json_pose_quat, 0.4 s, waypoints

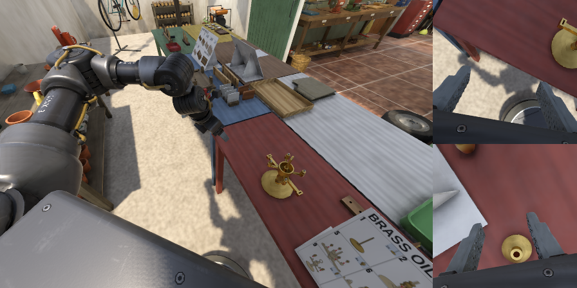R 186 -681 99, 24 15 -96, 43 -90 -3, 54. L 544 181 273, 42 -25 -87, -51 -86 0, 84. Base. Camera 123 27 711, 62 24 -75, 36 -93 0
{"right": {"position": [0.186, -0.681, 0.099], "rotation": [0.049, -0.965, -0.217, -0.137], "gripper": 0.054}, "left": {"position": [0.544, 0.181, 0.273], "rotation": [0.067, 0.933, -0.258, 0.243], "gripper": 0.084}, "base": [0.000, 0.000, 0.000]}

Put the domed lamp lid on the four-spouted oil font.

{"right": {"position": [0.117, -0.718, 0.074], "rotation": [0.018, -0.981, -0.148, -0.127]}}
